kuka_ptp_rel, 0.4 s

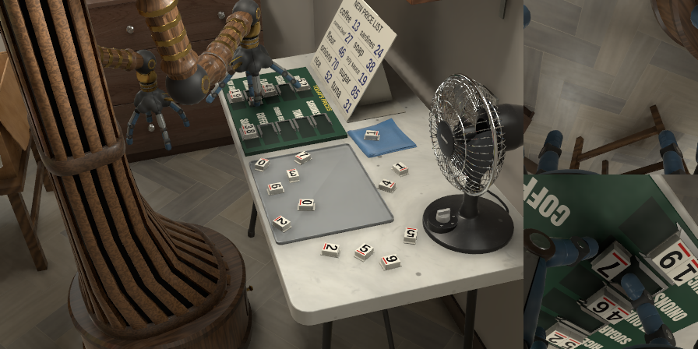R joints -22 7 -22 92 3 -98 -32, 459 98 781, 0 0 -100, 24 97 0, 44, tips 0 -32 179, 146 0 158, 0 32 179, -143 0 160. L joints -1 -30 23 89 13 -62 65, 198 419 567, 0 0 -100, 0 -100 0, 195, tips 0 110 179, 110 0 179, 0 -110 179, -110 0 179. Torso joints 508. Base. Camera -242 -1572 1774, 31 75 -58, 90 -44 -8

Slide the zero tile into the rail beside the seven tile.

R: PTP_REL {A1 0.99, A2 -1.66, A3 0.80, A4 4.82, A5 -0.68, A6 -3.26, A7 1.46}
R: GRIP(43.9)
R: SET_ring({ring_x -1.5, ring_y 0.0, ring_z -1.5})
